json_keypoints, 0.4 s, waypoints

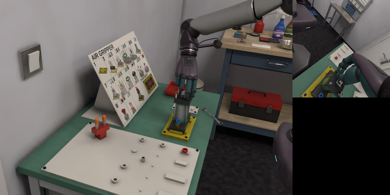R 472 -21 151, 0 0 -100, -25 97 0, 3, tips 15 38 124, 24 57 125, 6 54 125, -10 40 65, -21 39 59. Base. Camera 344 881 588, 27 -85 -46, -94 -33 6
{"arm": {"points": [471.7, -20.7, 271.0, 474.7, -31.6, 151.0, 469.0, -9.5, 151.0], "thumb": [15.0, 37.8, 123.8], "index": [23.5, 57.1, 125.0], "middle": [6.1, 54.1, 125.0], "ring": [-10.2, 40.3, 65.0], "little": [-21.3, 39.0, 58.6]}, "base": [0.0, 0.0, 0.000]}

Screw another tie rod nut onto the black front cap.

{"arm": {"points": [470.7, -20.2, 271.1, 466.2, -29.0, 151.1, 475.7, -11.4, 151.1], "thumb": [16.0, 45.4, 121.6], "index": [22.7, 52.4, 124.3], "middle": [6.1, 50.1, 123.6], "ring": [-10.1, 40.2, 61.0], "little": [-20.4, 38.9, 54.9]}}
